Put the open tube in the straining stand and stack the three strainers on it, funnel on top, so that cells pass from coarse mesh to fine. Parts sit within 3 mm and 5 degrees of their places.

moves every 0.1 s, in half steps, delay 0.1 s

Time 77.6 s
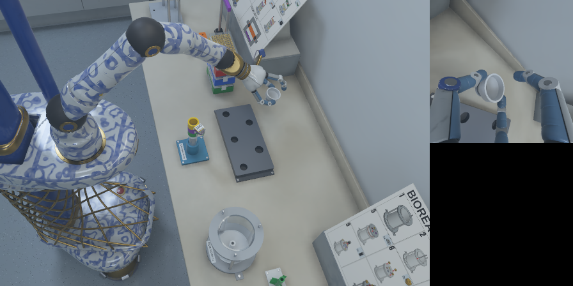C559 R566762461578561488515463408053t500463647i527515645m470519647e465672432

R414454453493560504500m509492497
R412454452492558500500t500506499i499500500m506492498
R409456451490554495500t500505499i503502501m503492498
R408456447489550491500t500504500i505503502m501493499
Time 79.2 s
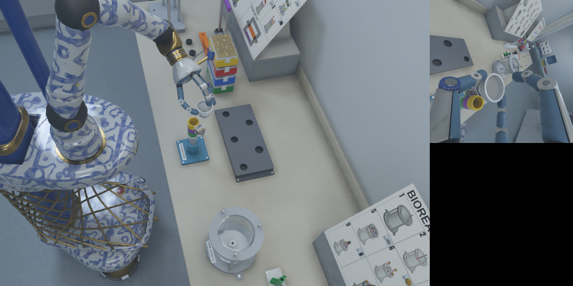C559 R508735425553544427442455432054t500463647i527516646m469518647e433652428

Ri501501500m504496499
Rt500506499i498499499m507494498
Rt500508499i494497499m510492497
Rt500509498i493496498m510491496
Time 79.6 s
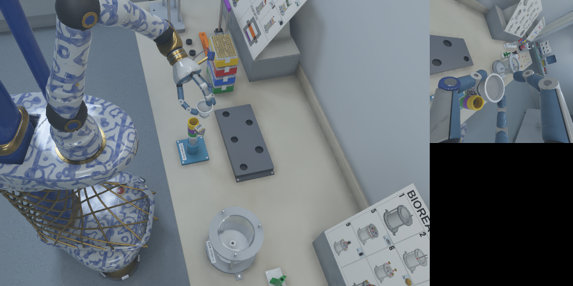C559 R508735425552544427442455432052t500463647i526515645m470519647e433652428

R498502501t500507498i496498499m507491497
R491504499t500505499i501500500m504492498
R482506495t500504499i504502501m502493499
R469510493501500502500t500503499i505503501m501494499
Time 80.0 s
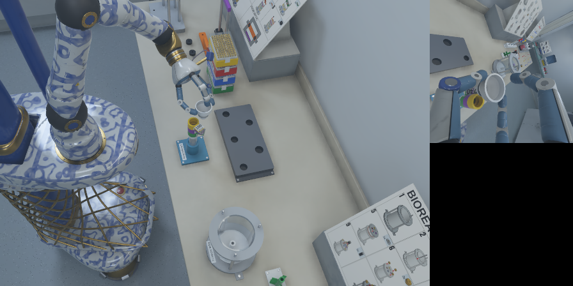C559 R506736425552544427442455432050t500463647i524514645m471519646e432652428

R462514493i504503501m501495499
R471516494i503502501m502496499
R484518495t500506499i499499500m505494498
R495518497t500508499i495497499m510492497
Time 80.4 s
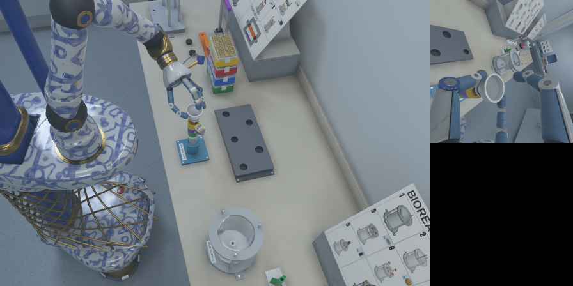C559 R500739424552544427443455432054t500463646i528516646m469518647e430651427

R499518498503500501500t500507499i495497499m508494498
R500518500t500502500i499500500m502498500
R500516500t500499500i504503501m498500500
R500512500t500498500i505503501m497500500
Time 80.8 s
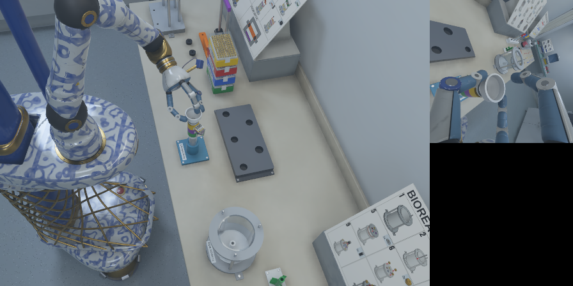C559 R500743424552545427443455431052t500463647i525515645m470520647e433652429

Rt500497500i505503501m497500500
Rt500497500i504502500m497500500
Rt500494500i508504500m494502500
Rt500489500i513507501m490505500
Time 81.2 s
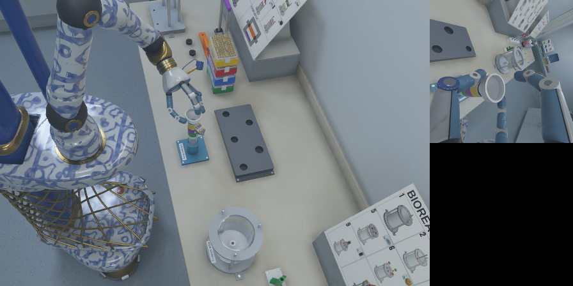C559 R500744424552545428443455431061t500459647i531518646m466520647e433653429

Rt500492500
Rt500495500
hold
R501498502i502501500
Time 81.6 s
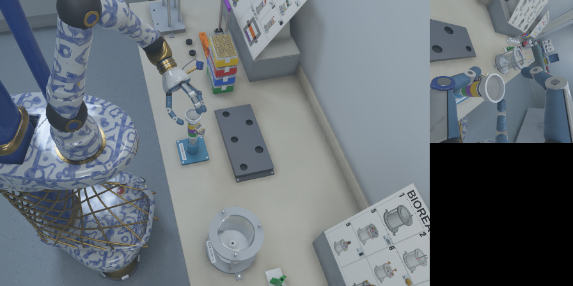C559 R500744424552545428443455431081t500451647i542524647m458525647e433653429

R497488505503500501500
R492474509506500506500t500497500i503502500m498501500
R487456512519500515500t500492500i507504500m493504500
R488442514530502522500t500490500i509505500m491505500
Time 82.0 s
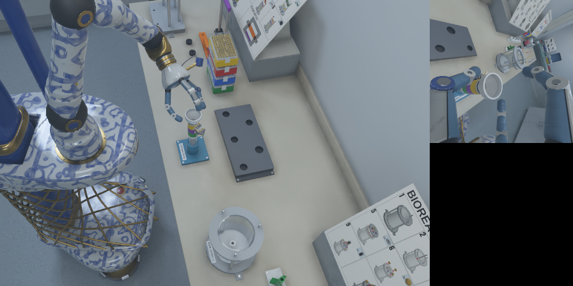C559 R498739426549553431445457428087t500448647i544526647m456526647e426650425

R488434514535500525500t500492500
R492434515535500525500
R493444513526500517500
R496462508514500510500
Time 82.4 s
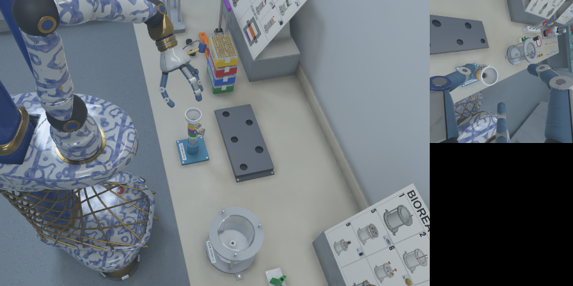C559 R496725430538576447452467419102t500441647i551530647m449530647e412647416

R497480503
hold
hold
R500500500
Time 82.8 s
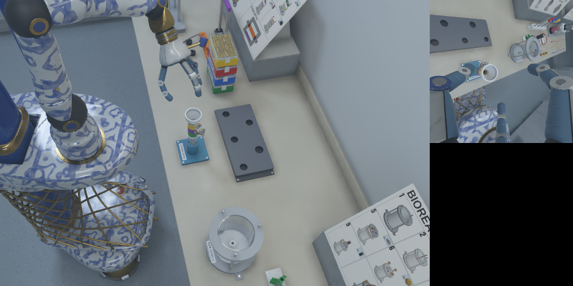C559 R495724430537577448452467418103t500440647i551530647m449530647e411647415

hold
hold
hold
hold
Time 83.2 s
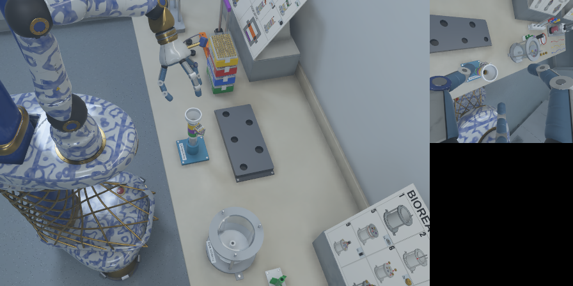C559 R495724430537577448452467418103t500440647i551530647m449530647e411647415

hold
hold
